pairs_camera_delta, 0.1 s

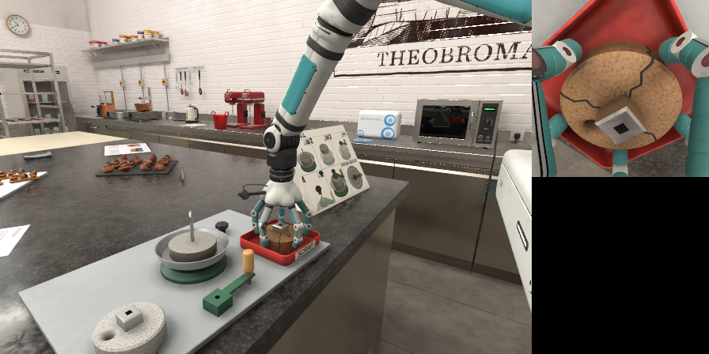R 40 149 812, 1 96 27, 65 -21 73, 115, tips 0 -65 147, 62 -20 147, 39 52 147, -39 53 147, -62 -20 147. Camera 411, -1 -96 -27

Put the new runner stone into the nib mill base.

position x=-1 y=-9 z=-3 grip=-1 thumb thumb_x=+0 thumb_y=+0 thumb_z=+0 index index_x=+0 index_y=+0 index_z=+0 middle middle_x=+0 middle_y=+0 middle_z=+0 ring ring_x=+0 ring_y=+0 ring_z=+0 little little_x=+0 little_y=+0 little_z=+0
